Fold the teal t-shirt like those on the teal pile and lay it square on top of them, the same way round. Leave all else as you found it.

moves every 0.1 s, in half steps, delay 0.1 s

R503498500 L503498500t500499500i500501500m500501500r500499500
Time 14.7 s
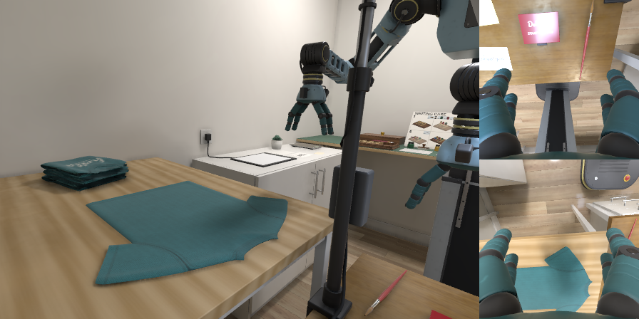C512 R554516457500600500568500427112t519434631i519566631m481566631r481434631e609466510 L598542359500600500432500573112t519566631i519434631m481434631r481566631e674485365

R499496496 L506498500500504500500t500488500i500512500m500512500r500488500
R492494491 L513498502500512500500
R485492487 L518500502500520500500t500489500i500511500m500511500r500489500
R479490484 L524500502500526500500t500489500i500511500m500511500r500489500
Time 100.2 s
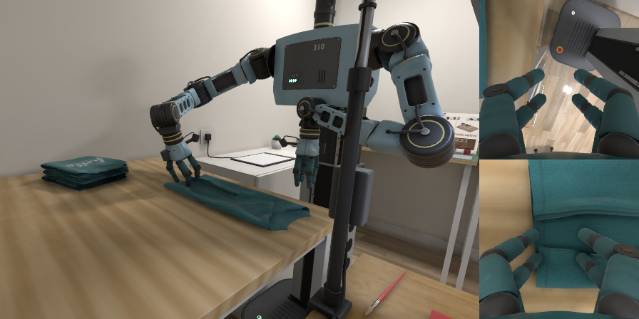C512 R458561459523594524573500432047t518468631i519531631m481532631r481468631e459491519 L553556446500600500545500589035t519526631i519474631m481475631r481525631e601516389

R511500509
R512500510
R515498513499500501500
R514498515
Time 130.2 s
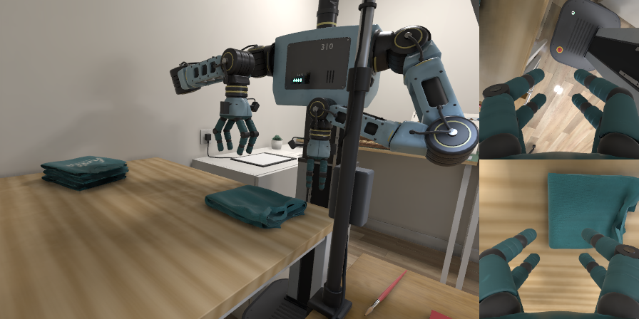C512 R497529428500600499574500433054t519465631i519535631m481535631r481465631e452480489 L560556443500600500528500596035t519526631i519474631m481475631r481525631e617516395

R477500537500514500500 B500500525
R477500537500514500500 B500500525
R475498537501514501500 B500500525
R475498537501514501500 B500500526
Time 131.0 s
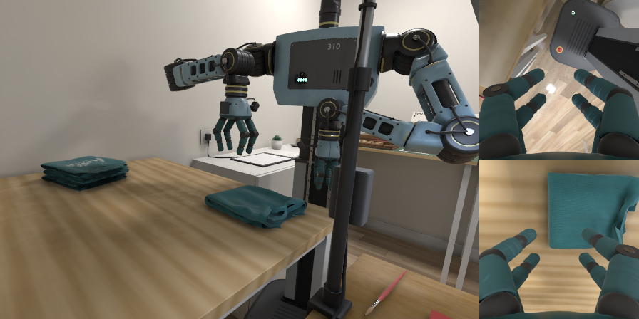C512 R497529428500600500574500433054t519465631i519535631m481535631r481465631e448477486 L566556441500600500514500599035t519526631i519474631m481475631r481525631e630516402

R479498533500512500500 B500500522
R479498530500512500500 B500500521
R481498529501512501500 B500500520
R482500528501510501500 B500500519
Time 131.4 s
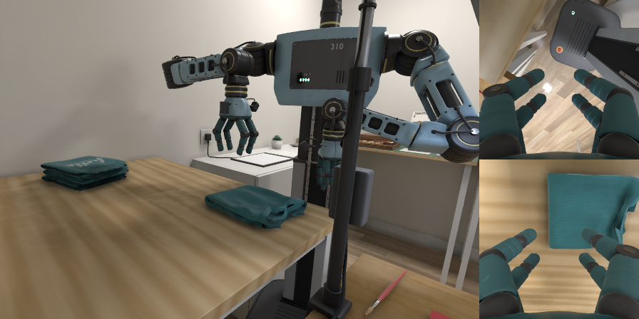C512 R497528428500600499574499433054t519465631i519535631m481535631r481465631e446475485 L569556441500600500508500600035t519526631i519474631m481475631r481525631e635516406

R485500528501510501500 B500500517
R486500526500508500500 B500500516
R486500524500508500500 B500500515
R488498519500506500500 B500500513
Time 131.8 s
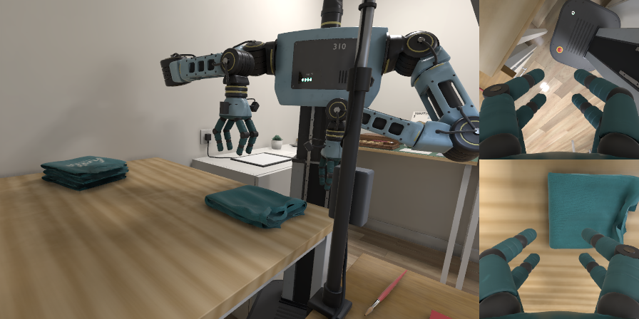C512 R497529428500600499574500433054t519465631i519535631m481535631r481465631e445474484 L571556441500600500502500600035t519526631i519474631m481475631r481525631e639516409

R489498518500506500500 B500500511
R492498515500506500500 B500500509
R494500514 B500500508
R495500510 B500500506
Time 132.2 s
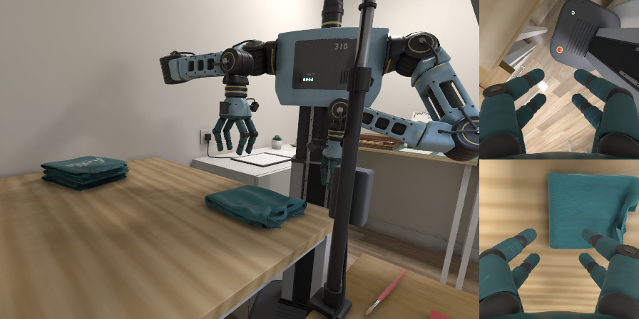C512 R497529428500600499574499433054t519465631i519535631m481535631r481465631e445472484 L573556441500600500499500600035t519526631i519474631m481475631r481525631e642516412

R497500508500502500500 B500500504
hold
R500498503
hold
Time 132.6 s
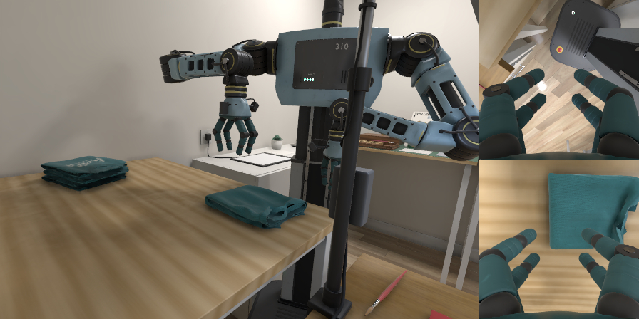C512 R497529429500600499574499433054t519465631i519535631m481535631r481465631e444471484 L573556441500600500498500600035t519526631i519474631m481475631r481525631e643516413

hold
R501502501 L501502501
R503512503e500512500 L501512501e500512500
R503528503e500528500 L501528501e500528500
R503546503e500546500 L501548501e501544501
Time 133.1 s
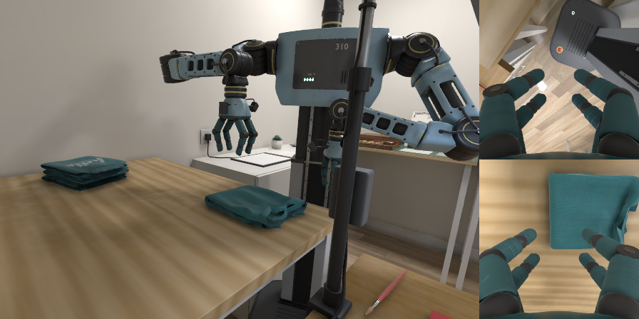C512 R497529429500600499574499432054t519465631i519535631m481535631r481465631e444472485 L573556441500600500498500600035t519526631i519474631m481475631r481525631e642516413

R501562501e500556500 L503562500e504552502
R503564500e500560500 L503564500e504556502
R503562500e500558500 L503562500e503556500
R503556500e500558500 L503558503e500556500
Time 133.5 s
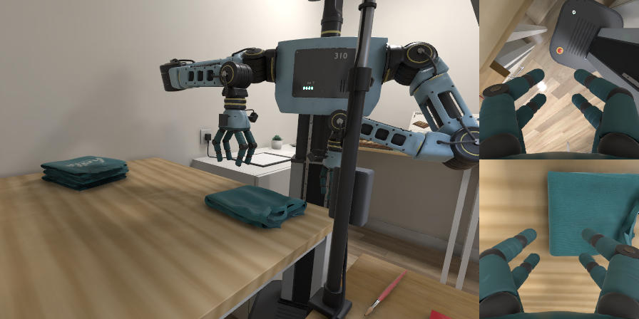C512 R497538429500600499574499432054t519465631i519535631m481535631r481465631e444479485 L573565441500600500498500600035t519526631i519474631m481475631r481525631e643523413

R501554501e500556500 L503556503e500556500
R501548501e500554500 L501548501e497556497
R501532501e500542500 L501532501e497548497
hold
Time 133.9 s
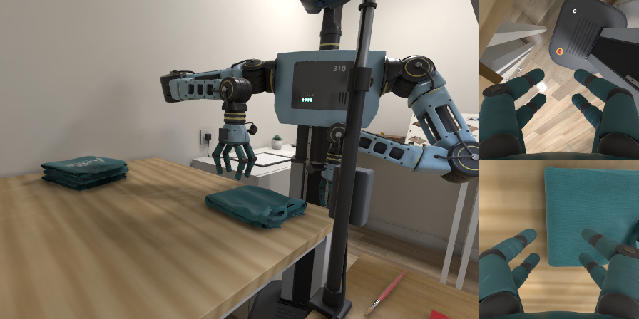C512 R497547429500600499574499432054t519465631i519535631m481535631r481465631e444490485 L573575441500600500498500600035t519526631i519474631m481475631r481525631e643534413

hold
hold
hold
R501506501
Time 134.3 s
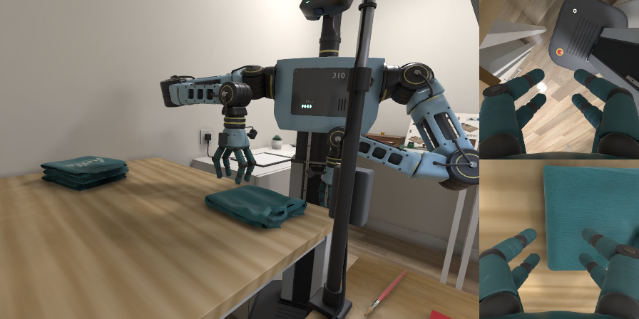C512 R497548429500600499574499432054t519465631i519535631m481535631r481465631e444491485 L573576441500600500498500600035t519526631i519474631m481475631r481525631e643536413

R501512501
R501520501499500499500
R503524503
R503528503
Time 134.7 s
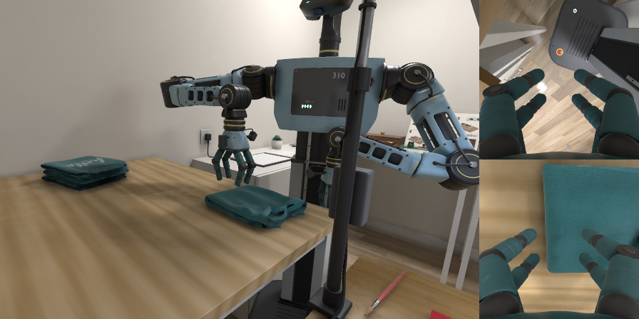C512 R497551429501600499574499432054t519465631i519535631m481535631r481465631e444492485 L573576441500600500498500600035t519526631i519474631m481475631r481525631e643536413

R503530503499500499500
R503532503497500497500
R501532501
R500530503
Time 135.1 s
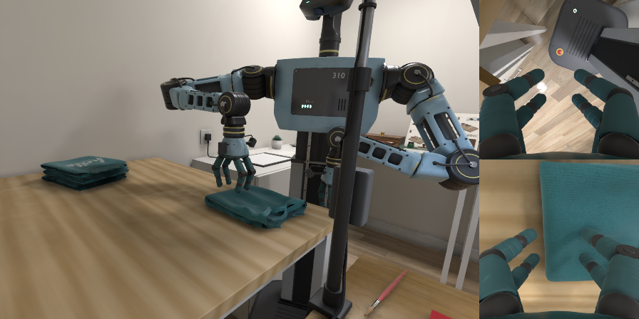C512 R497555429502600498574498432054t519465631i519535631m481535631r481465631e445493485 L573576441500600500498500600035t519526631i519474631m481475631r481525631e643536413

R501530501499500499500
R501526501
R501522501499500499500
hold
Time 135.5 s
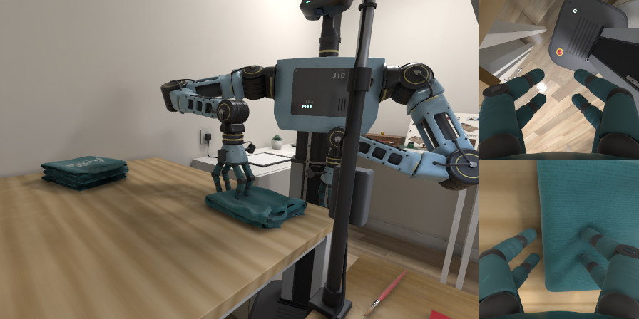C512 R497560429503600498574496432054t519465631i519535631m481535631r481465631e445494486 L573576441500600500498500600035t519526631i519474631m481475631r481525631e643536413

hold
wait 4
R504500502
R506500500
hold
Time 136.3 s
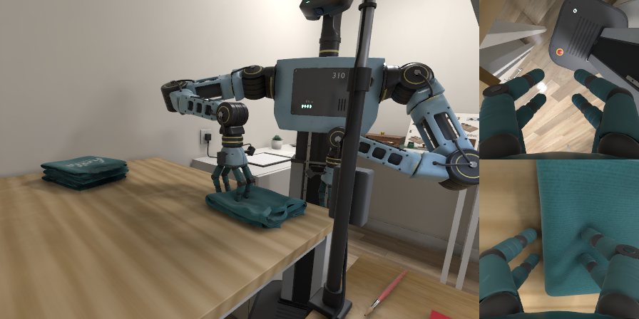C512 R497561429503600497574496432054t519465631i519535631m481535631r481465631e445494486 L573576441500600500498500600035t519526631i519474631m481475631r481525631e643536413

Ri500501500
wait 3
R503502500
R503504500
R501506501
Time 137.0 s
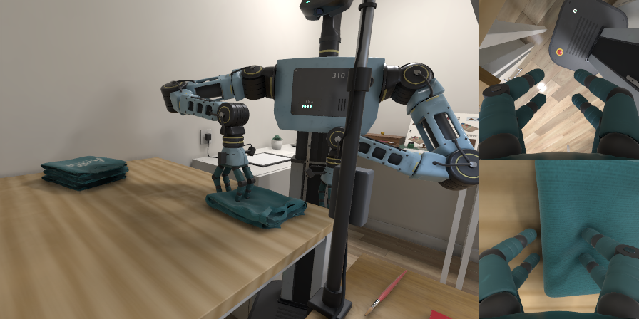C512 R497562429503600497574496432054t519465631i519535631m481535631r481465631e445495486 L573576441500600500498500600035t519526631i519474631m481475631r481525631e643536413

R501506501
hold
R501504501
hold
R501504501m500501501
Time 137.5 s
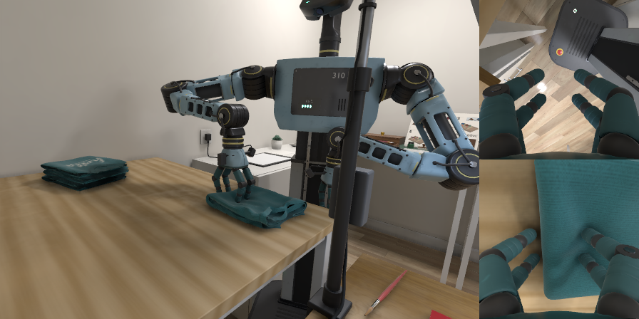C512 R497562429503600497574496432054t519465631i519535631m481535631r481465631e445495486 L573576441500600500498500600035t519526631i519474631m481475631r481525631e643536413

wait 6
R501504501500502500500
R501506501499502499500m500502500
R501506501496500496500
R503506500495500494500
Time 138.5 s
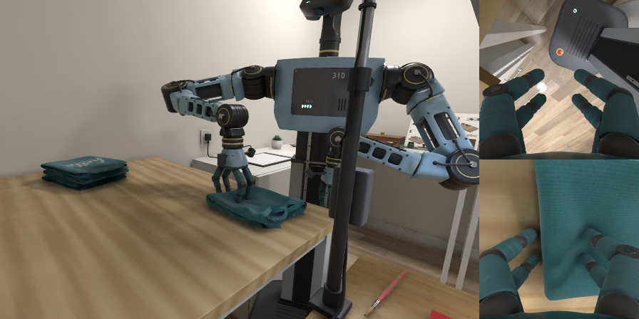C512 R497563429504600497573495432054t519465631i519535631m481535631r481465631e445495487 L573576441500600500498500600035t519526631i519474631m481475631r481525631e643536413

hold
R503504500497500497500m500502500
Ri500502501
hold
